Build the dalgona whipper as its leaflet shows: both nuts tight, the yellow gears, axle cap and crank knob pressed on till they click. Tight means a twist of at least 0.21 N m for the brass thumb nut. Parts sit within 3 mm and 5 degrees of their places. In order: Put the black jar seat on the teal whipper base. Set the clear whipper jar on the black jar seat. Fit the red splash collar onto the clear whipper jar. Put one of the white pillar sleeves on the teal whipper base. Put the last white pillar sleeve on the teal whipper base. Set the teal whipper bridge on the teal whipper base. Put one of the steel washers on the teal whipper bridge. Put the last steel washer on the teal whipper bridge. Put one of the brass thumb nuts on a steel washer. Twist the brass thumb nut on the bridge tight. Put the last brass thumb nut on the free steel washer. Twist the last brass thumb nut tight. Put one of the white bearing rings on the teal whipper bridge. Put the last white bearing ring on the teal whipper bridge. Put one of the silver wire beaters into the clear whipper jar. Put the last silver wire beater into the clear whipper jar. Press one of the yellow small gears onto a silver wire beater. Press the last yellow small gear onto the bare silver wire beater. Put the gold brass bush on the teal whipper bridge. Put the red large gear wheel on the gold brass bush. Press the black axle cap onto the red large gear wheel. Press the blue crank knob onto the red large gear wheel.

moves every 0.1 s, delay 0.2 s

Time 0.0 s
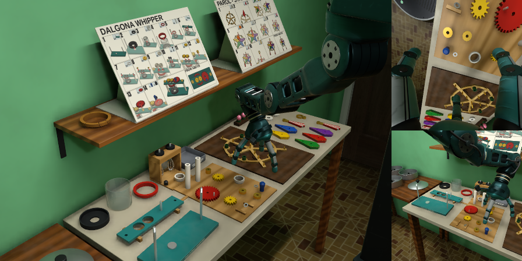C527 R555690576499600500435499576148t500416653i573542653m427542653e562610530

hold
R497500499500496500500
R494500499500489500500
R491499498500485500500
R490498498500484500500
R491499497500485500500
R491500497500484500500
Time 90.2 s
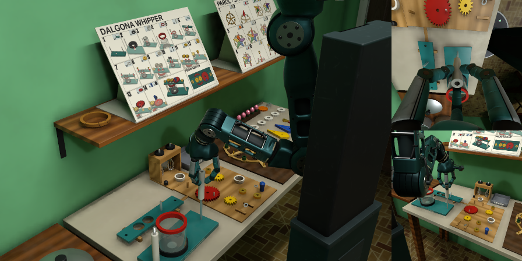C527 R504677524500600503543502410014t500485652i513508652m487508651e574638492

R500501500t501511495i483489490m514496493
R500502500t501511495i483489489m514496493
R500502500t501511495i483489490m514496494
R500502500t501511495i483489490m514496494
R500502500t501511494i483489489m514496493
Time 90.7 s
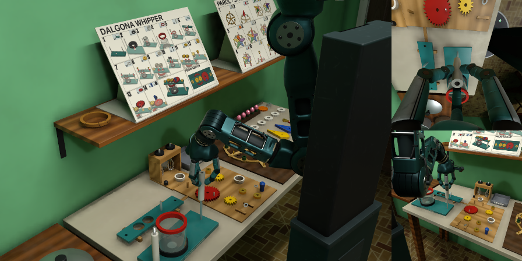C527 R504678524500600503543502410014t500485652i513508652m487508651e575637492

R500502500t501511495i483489490m514496493
R500502500t501511495i483489490m514496493
R500502500t501511495i483489490m514496493
R500502500t501511495i483489490m514496493
R500502500t501511495i483489490m514496493
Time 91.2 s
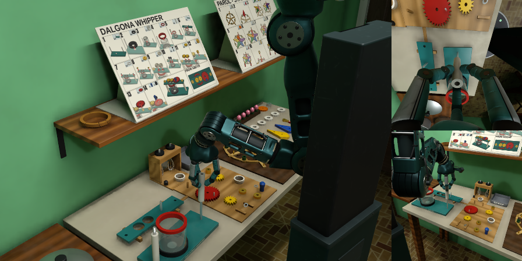C527 R504680524500600503543502410014t500485652i513508652m487508652e575637492

R500502500t501511495i483489490m514496493
R500502500t501511495i483489490m514496493
R500502500t501511494i483489489m514496493
R500502500t501511494i483489489m514496493
R500502500t501511495i483489489m514496493
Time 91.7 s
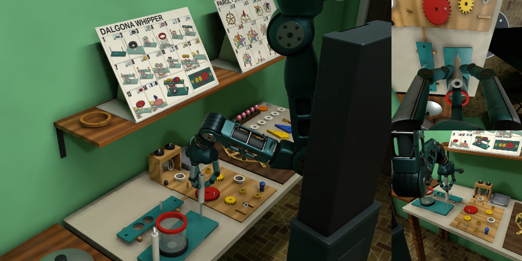C527 R504681524500600503543502410014t500485652i513508652m487508652e575637492

R501502500t501511495i483489489m514496493
R501502500t501511495i483489489m514496493
R500502500t501511495i483489490m514496493
R500502500t501511495i483489490m514496493
R500502500t501511495i483489490m514496493
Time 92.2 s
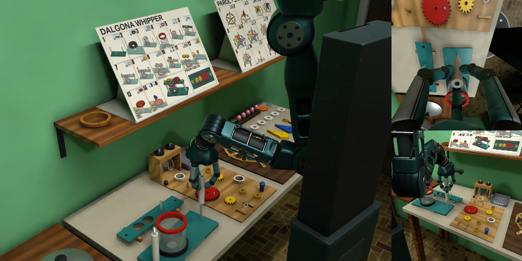C527 R504682524500600503542502410014t500485652i513508652m487508652e576637492

Rt501511495i483489489m514496493
R500502500t501511495i483489489m514496493
R500502500t501511495i483489489m514496493
R500502500t501511495i483489490m514496493
R500502500t501511495i483489490m514496493
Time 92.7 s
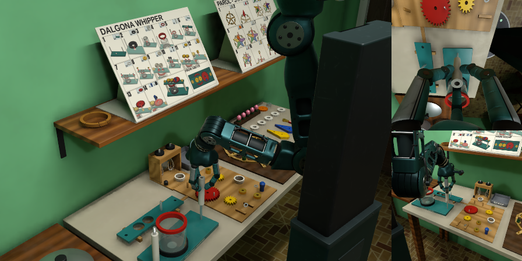C527 R504683524500600503543502410014t500485652i513508652m487508652e576637492

R500502500t501511494i483489489m514496493
R500502500t501511494i483489489m514496493
R500502500t501511495i483489489m514496493
R500502500t501511495i483489489m514496493
Rt501511495i483489489m514496493
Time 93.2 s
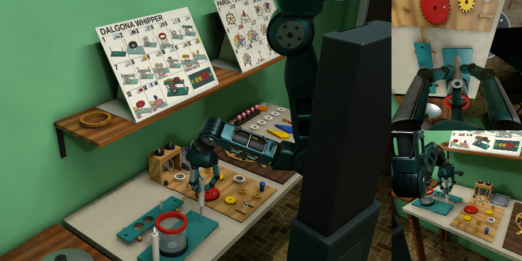C527 R504684524500600503543502410014t500485652i513508652m487508652e576637492

R500502500t501511495i483489489m514496493
R500502500t501511495i483489489m514496493
R500502500t501511495i483489489m514496493
R500502500t501511495i483489489m514497493
R500502500t501511495i483489489m514497493
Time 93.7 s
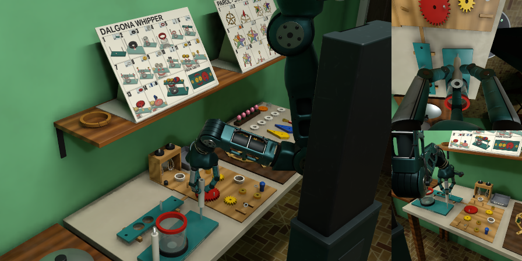C527 R504685524500600503543502410014t500485652i513508652m487508652e576637492

R500502500t501511495i483489489m514497493
R500502500t501511494i483489489m514497493
R500502500t501511494i483489489m514497493
R500502500t501511495i483489489m514497493
Rt501510495i483489489m514497493
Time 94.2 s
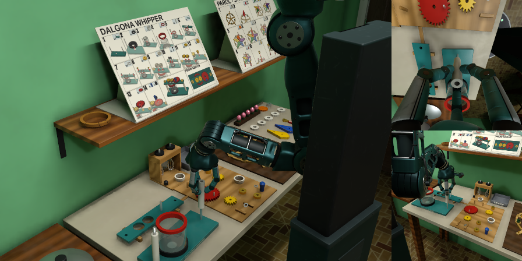C527 R504686524500600503543502410014t500485652i513508652m487508651e576637492

R500501500t501510495i483489489m514497493
R500502500t501511495i483489489m514497493
R500502500t501511495i483489489m514497493
R500502500t501511495i483489489m514497493
R500502500t501511495i483489489m514497493
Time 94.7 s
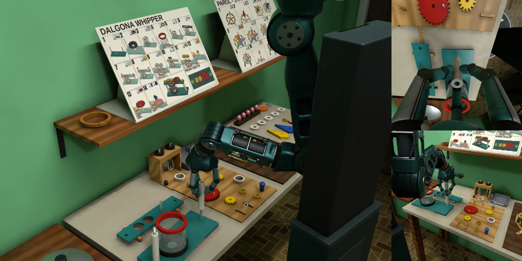C527 R504687524500600503543502410014t500485652i513508652m487508651e576637492

R500502500t501511495i483489490m514497494
R500502500t501511495i483489490m514497494
R500502500t501511494i483489489m514497493
R500502500t501511495i483489489m514497493
R500502500t501511495i483489489m514497493
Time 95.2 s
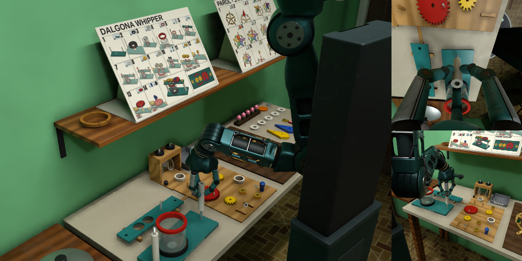C527 R504689524500600503543502410014t500485652i513508652m487508651e576637492

R500502500t501510495i482489489m514497493
R500502500t501511495i483489489m514497493
R500502500t501511494i483489489m514497493
R500502500t501511494i483489489m514497493
R500502500t501511495i482489489m514497494
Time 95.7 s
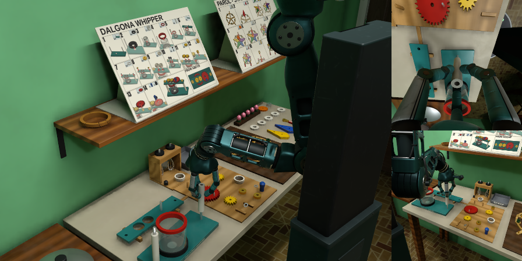C527 R504690524500600503543502410014t500485652i513508652m487508651e576637492

R500502500t501510495i482489489m514497493
R500502500t501510495i482489489m514497493
Rt501511495i483489489m514497493
R500502500t501511495i482489489m514497493
Rt501511495i482489489m514497494
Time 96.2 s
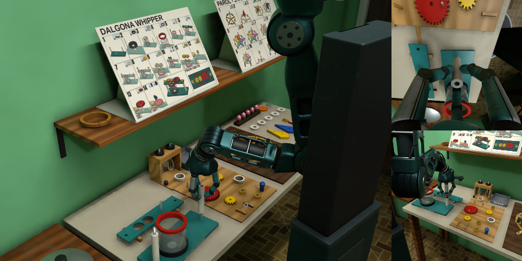C527 R504691524500600503543502410014t500485652i513508652m487508651e576637492

R500502500t501511495i482489489m514497494
Rt501511495i482489489m514497494
R500501500t501511495i482489489m514497493
Rt501511495i482489489m514497493
Rt501511495i482489489m514497493
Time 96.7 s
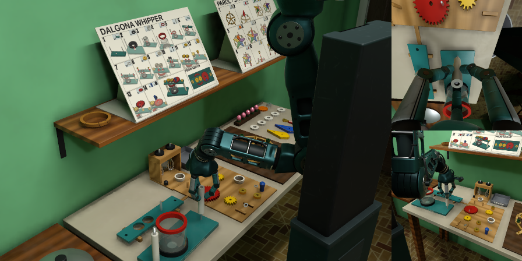C527 R504692524500600503543502410014t500485652i513508652m487508651e577637492

Rt501511495i482489489m514497493
Rt501511495i482489489m514497494
Rt501511495i482489489m514497494
Rt501511495i482489489m514497494
Rt501511495i482489489m514497493
Rt501511495i482489489m514497493
Rt501511495i482489489m514497493
Rt501511494i482489489m514497493
Rt501511495i482489489m514497494
Rt501511495i482489489m514497494
Rt501510495i482489489m514497494
Rt501511495i482489489m514497493
Rt501511495i482489489m514497493
Rt501511495i482489489m514497493
Rt501511494i482489489m514497493
Rt501511495i482489489m514497494
Rt501511495i482489489m514497494
Rt501510495i482489489m514497494
Rt501511495i482489489m514497493
Rt501511495i482489489m515497493
Rt501511495i482489489m515497493
Rt501511494i482489489m514497493
Rt501511494i482489489m514497493
Rt501511495i482489489m514497494
Rt501510495i482489489m514497494
Rt501510495i482489489m514497494
Rt501511495i482489489m515497493
